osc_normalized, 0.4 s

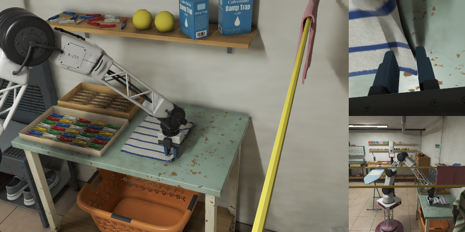R 757 184 891, 0 0 -100, 71 -71 0, 26. Camera 327 -921 1830, 32 78 -54, 91 -40 -4

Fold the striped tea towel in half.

[0.020, 0.263, 0.262, 0.003, 0.000, -0.150, 0.33]
